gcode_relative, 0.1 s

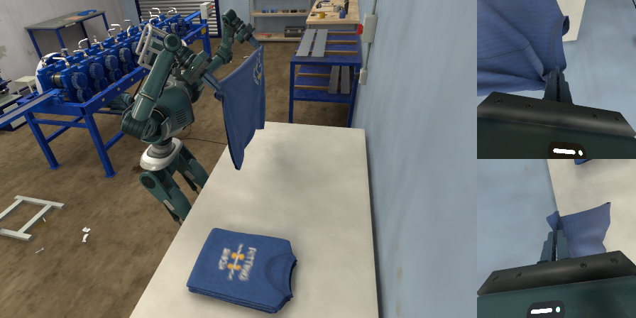R 423 -285 1394, 70 0 -71, -71 0 -70, 5. L 429 345 1353, 71 -1 -70, 24 94 23, 3. Base. Camera 805 -1258 1817, -26 77 -58, 96 27 -7

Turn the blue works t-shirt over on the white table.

T1 G91 G1 X0.0 Y0.0 Z0.0 A0.0 B0.0 C0.0 S0.0
T2 G91 G1 X0.0 Y0.0 Z0.0 A0.0 B0.0 C0.0 S0.0
M100 (base) -1.3 7.1 0.0
